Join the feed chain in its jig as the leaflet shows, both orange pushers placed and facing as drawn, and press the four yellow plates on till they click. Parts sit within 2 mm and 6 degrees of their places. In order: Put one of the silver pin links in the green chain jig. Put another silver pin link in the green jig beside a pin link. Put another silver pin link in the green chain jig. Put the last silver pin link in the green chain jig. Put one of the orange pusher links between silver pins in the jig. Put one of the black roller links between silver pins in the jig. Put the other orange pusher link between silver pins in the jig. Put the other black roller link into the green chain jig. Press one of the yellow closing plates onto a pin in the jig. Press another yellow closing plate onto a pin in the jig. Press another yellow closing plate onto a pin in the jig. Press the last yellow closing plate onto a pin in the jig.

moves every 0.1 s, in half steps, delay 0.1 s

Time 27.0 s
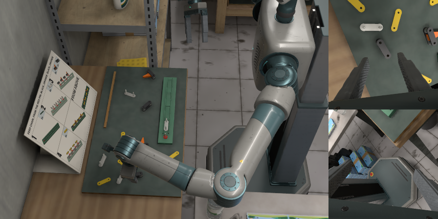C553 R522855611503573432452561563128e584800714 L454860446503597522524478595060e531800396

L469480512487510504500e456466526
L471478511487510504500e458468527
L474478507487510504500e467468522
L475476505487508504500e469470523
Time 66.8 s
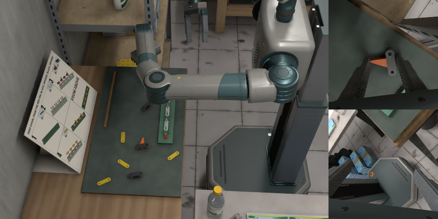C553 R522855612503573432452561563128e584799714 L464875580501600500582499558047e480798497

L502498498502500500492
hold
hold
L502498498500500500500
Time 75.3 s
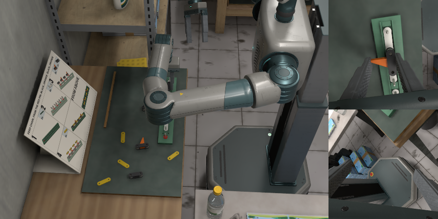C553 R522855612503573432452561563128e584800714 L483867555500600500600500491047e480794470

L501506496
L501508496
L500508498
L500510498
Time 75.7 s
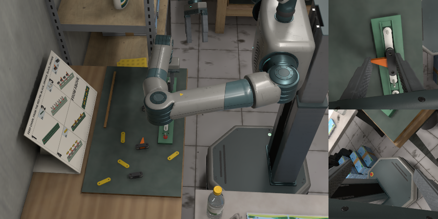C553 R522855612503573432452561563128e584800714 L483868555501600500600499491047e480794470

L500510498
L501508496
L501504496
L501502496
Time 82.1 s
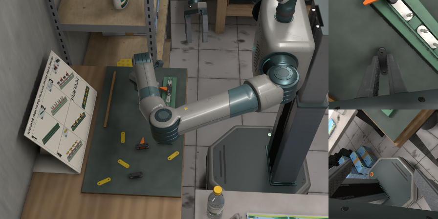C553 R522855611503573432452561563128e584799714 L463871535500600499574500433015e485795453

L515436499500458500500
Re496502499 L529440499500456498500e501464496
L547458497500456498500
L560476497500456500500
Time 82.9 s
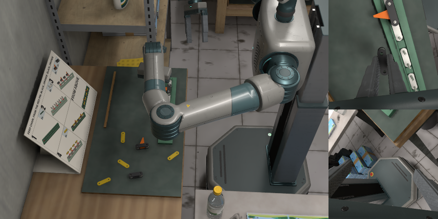C553 R522855611503573432452561563128e584799714 L475859535500600500597500475015e485788451

L555506500500474498500
L541514498
L525516497
L513516496
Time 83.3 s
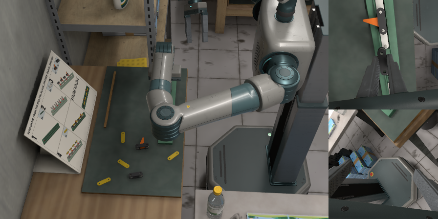C553 R522855612503573432452561563128e584799714 L485860536500600500600500492015e485789451

L507512497
L504510499
L502508498
L502506498
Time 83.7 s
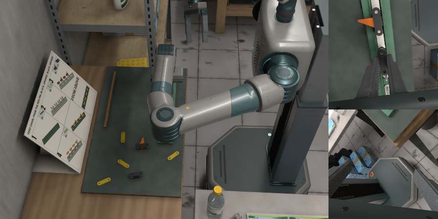C553 R522855611503573432452561563128e584799714 L486862535501600500600499493015e485791451

hold
L501502496
hold
hold
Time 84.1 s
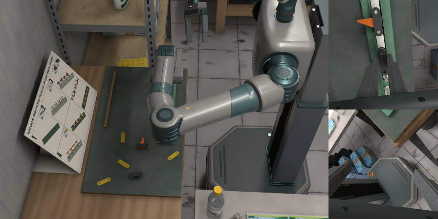C553 R522855611503573432452561563128e584799714 L486863535501600500600499492015e485792451

hold
L502500498
L502502498
L502504498
L502506498
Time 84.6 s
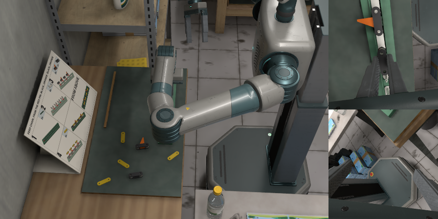C553 R522855611503573432452561563128e584799714 L486864535501600500600499492015e485792450

L502506500
L502506500
hold
L500502498
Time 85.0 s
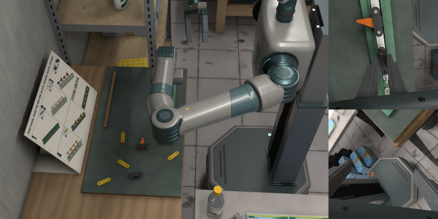C553 R522855611503573432452561563128e584799714 L486865535501600500600499492015e485793451

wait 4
L503498496
hold
hold
L501500496
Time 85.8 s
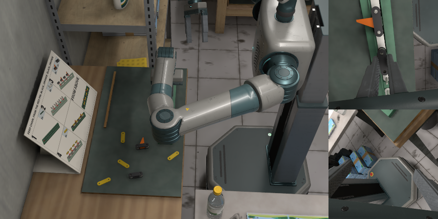C553 R522855611503573432452561563128e584799714 L486866535501600500600499492015e485793451

hold
L500502498
L500504498
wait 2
L502502498
L502500498e499496506
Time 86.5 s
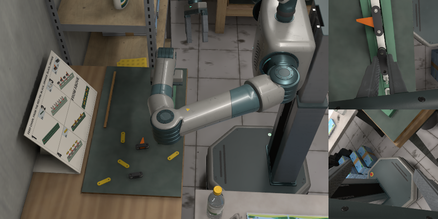C553 R522855611503573432452561563128e584799714 L486866535501600500600499492015e486793450

L502498498e497492504
hold
L502500498
L502502498
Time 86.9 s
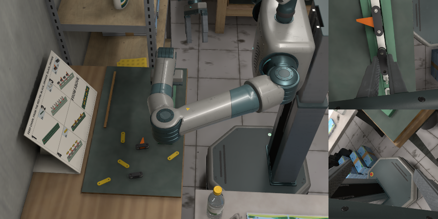C553 R522855611503573432452561563128e584800714 L486866535500600500600499492015e485792450

L502504498
L502506498
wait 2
L502504498
L504500499
hold
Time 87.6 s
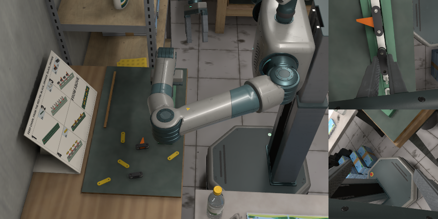C553 R522855611503573432452561563128e584800714 L486866535500600500600500492015e485792450

L502500500
hold
hold
hold
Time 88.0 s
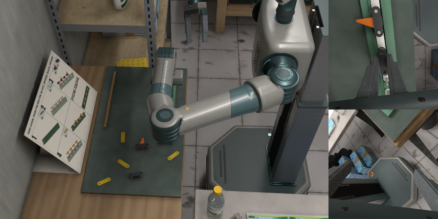C553 R522855611503573432452561563128e584800714 L486866535501600500600499492015e485793451

L502502498
L502506498
L502510498
L503512496
L503512496
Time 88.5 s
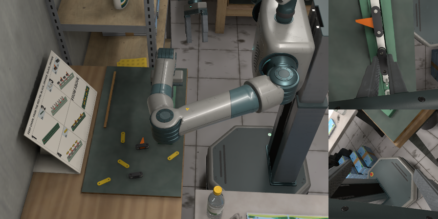C553 R522855611503573432452561563128e584800714 L486868535501600500600499492015e485793451

L503512496
L501508496
L501506496
hold
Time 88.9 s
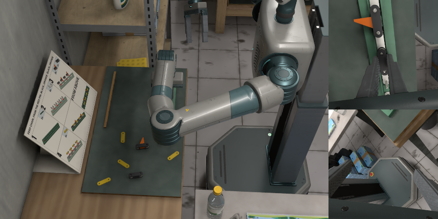C553 R522855611503573432452561563128e584800714 L486870535501600500600499492015e486795450

hold
hold
L502498498500500500517
hold
hold
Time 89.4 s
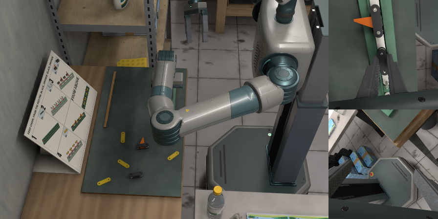C553 R522855612503573432452561563128e584800714 L486870535501600500600499492019e486795450

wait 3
L502494498
L502488498
L502480498
L500470498
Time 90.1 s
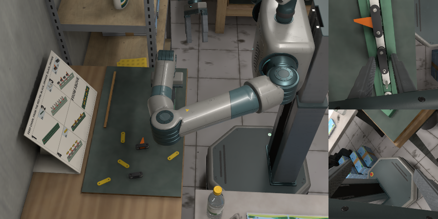C553 R522855611503573432452561563128e584800714 L486869535501600500600499492032e486795451

L497460493500504500500
L493454484500510500500
L483464470500522500500
L476478457500534500506
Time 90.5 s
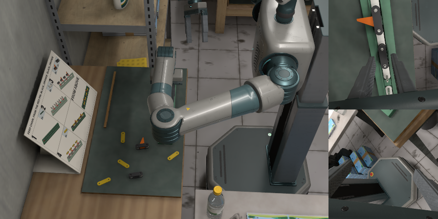C553 R522855612503573432452561563128e584800714 L485863534501600500600499490032e486791450

L473492448500542500500
L474498444500544500500
L474498444500544500500
L474498444500546502509
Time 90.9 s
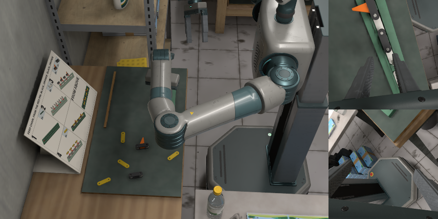C553 R522855611503573432452561563128e584800714 L481861527501600500595499468038e489790442

L472498444500546502500
L470498443500546500500e525494454
L468498443500546500500
L470496443500546500514
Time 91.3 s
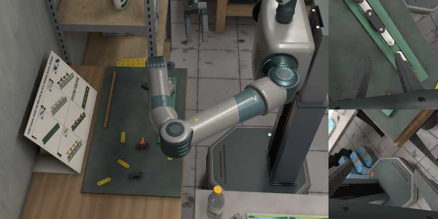C553 R522855611503573432452561563128e584800714 L476861517500600500583500444047e493790434

L472496444500544500500
L474496444500544500500
L473498442500544502500
L471498441500546502500
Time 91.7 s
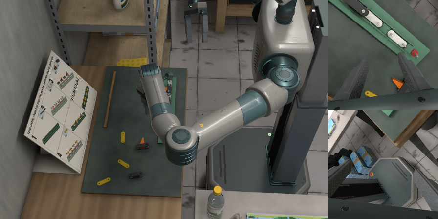C553 R522854611503573432452561563128e584801714 L470860507501600500562499421061e499789426

L471498441500546502500
L469498441500546500500
L469498441500546500500
L468500443500544500500e521494474
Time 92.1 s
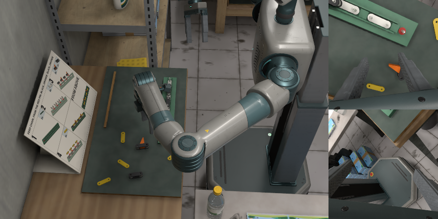C553 R522855611503573432452561563128e584801714 L465860498500600500541500409061e502789421

L471508448500542500500
L474516454500536502500
L484526468500524502500
L494530480500512502500
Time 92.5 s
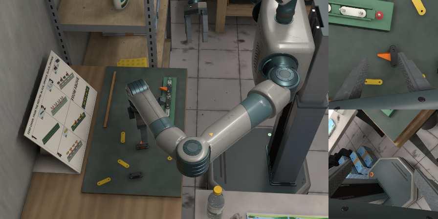C553 R522855611503573432452561563128e584800714 L460862489500600500517500401061e505789417

L500526492
L502518498
L502508500500500500500
hold
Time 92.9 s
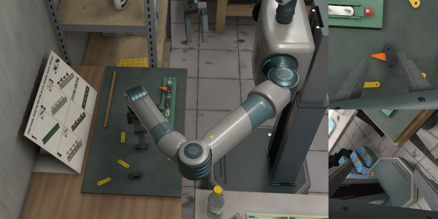C553 R522855611503573432452561563128e584800714 L459866487500600500511500401061e506792416

hold
hold
L502502500
L502508500
L502518500
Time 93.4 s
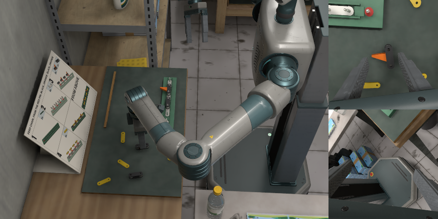C553 R522855611503573432452561563128e584800714 L459867487500600500511500401061e506792416

L502526500
L502530498
L502530498
L502524498
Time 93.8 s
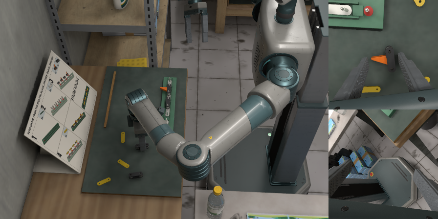C553 R522855611503573432452561563128e584800714 L459872487500600500511500401061e506794417

L502518498
hold
hold
hold
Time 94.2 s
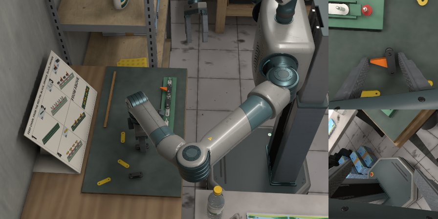C553 R522855611503573432452561563128e584800714 L459875487500600500511500401061e506796417

hold
L502498500500500500492
hold
L500498500500500500492
hold
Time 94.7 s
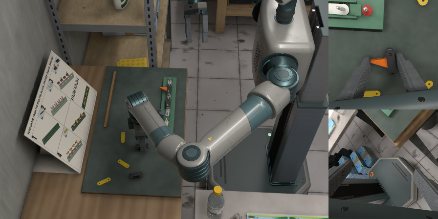C553 R522855611503573432452561563128e584800714 L459875487500600500511500401047e506796417

L502498498500500500492
L502498498
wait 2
L502496500
L504492501
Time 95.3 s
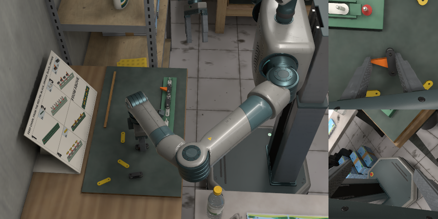C553 R522855611503573432452561563128e584800714 L459875487500600499511499401047e506796417

L504482501
L504472499
L502460498500492500500
L502454498500482500500
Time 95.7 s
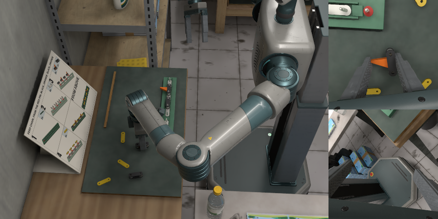C553 R522855611503573432452561563128e584800714 L459872487500600499512499401047e506795417

L504450501500468500500
L506452503500460500500e496474501
L508454510500456500500
L513458519500454500500
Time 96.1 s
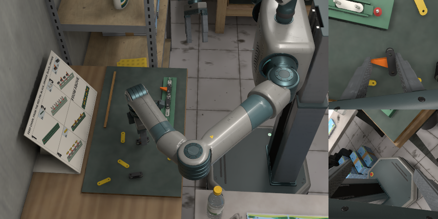C553 R522854611503573432452561563128e584800714 L459864487500600500530500405047e506792416

L519468528500454500500
L522478535500452500500
L527488538500452500500
L529494540500452500500
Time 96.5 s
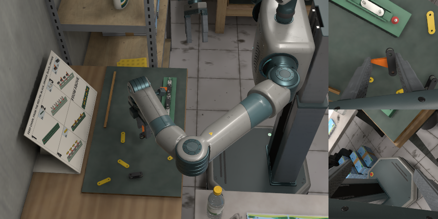C553 R522855611503573432452561563128e584800714 L462859492500600500555500417048e505789418

L531498539500454500500
L531500539500454498500
L532500537500454498500e484494521
L530500536500452500500
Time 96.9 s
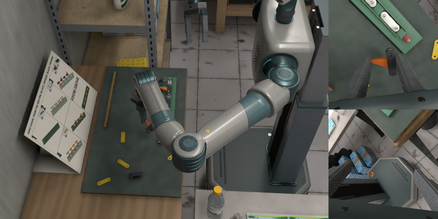C553 R522855611503573432452561563128e584800714 L467859499500600499577499436047e502789421

L530498536500452500500
L533498539502454500500
L533498539502454500500
L532500537500454500500
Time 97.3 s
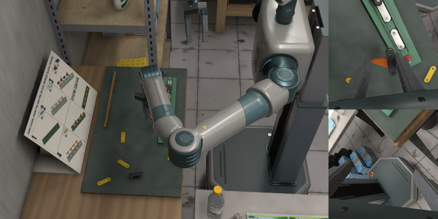C553 R522854611503573432452561563128e584801714 L472859506500600500592500460048e499788425

L532498537500454500500
L532498537500458498500
L531502539500470498500
L528506536
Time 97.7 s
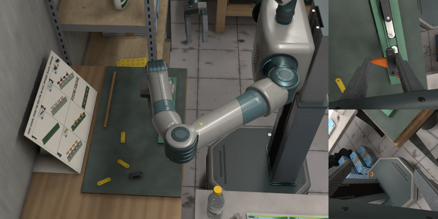C553 R522855611503573432452561563128e584801714 L477859513500600500599500485047e496788429

L521512527500496500500
L515516515
L509516506
L504512501
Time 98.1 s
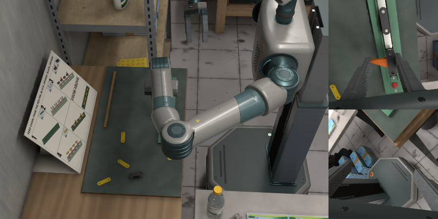C553 R522855612503573432452561563128e584801714 L481861517501600500599499489047e494789433

L502510498
L502508498
L504508499
L504506501
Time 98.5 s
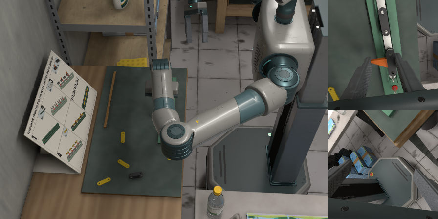C553 R522855611503573432452561563128e584801714 L481863517501600500599499489047e493791434

hold
L502502498
hold
hold
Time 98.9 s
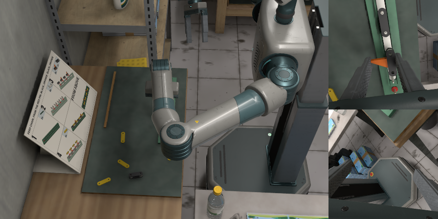C553 R522855611503573432452561563128e584801714 L481864518501600500599499489047e493791434

hold
L500498498
L498498498
L500500498
hold
L502502498
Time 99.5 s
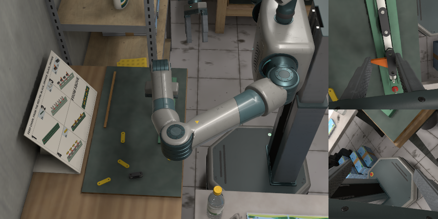C553 R522855611503573432452561563128e584801714 L481864517501600500599499489047e493791434

L500504498
L500506498
L500506498
hold
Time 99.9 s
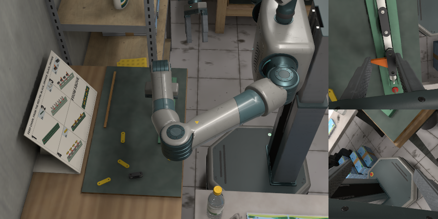C553 R522855611503573432452561563128e584801714 L481865517501600500599499489047e493792434

hold
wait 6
L501498496
hold
hold
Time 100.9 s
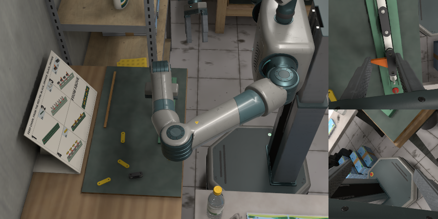C553 R522855611503573432452561563128e584801714 L481866517501600500599499489047e493792434

hold
hold
L502500498
L502502498
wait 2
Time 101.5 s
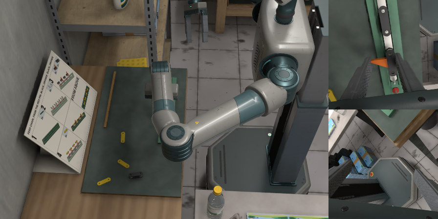C553 R522855611503573432452561563128e584801714 L480866517501600500599499489047e493793434

hold
L502498500
L502500500
L502500500
L502500500
hold
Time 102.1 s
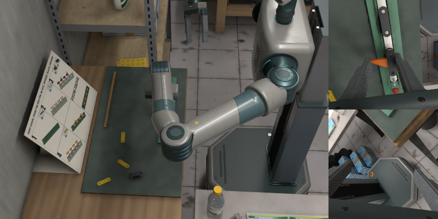C553 R522855611503573432452561563128e584801714 L480867517501600500599499489047e493793434

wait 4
L500500498
hold
hold
hold
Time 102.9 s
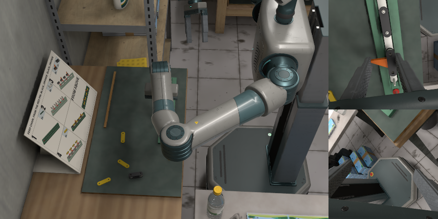C553 R522855611503573432452561563128e584801714 L480867518501600500599499489047e493793434

hold
L502500498
hold
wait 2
L503502496500498500500
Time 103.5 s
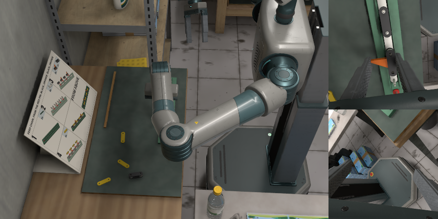C553 R522855611503573432452561563128e584801714 L480867518501600500599499489047e493793434

L503506496500496500500
L503508496
L503510496
L502512498
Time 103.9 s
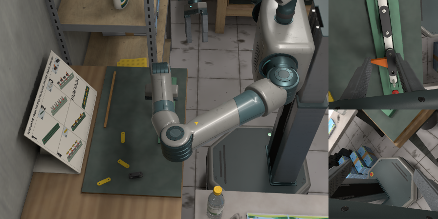C553 R522855611503573432452561563128e584801714 L481868517501600500600499491047e493794434

L502512498
L502510498
hold
L502502498
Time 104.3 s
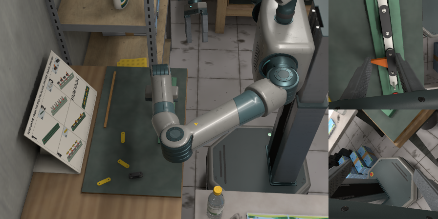C553 R522855611503573432452561563128e584801714 L481871517501600500600499491047e493795434

hold
hold
L502498498500500500514
L502498498500500500511
hold
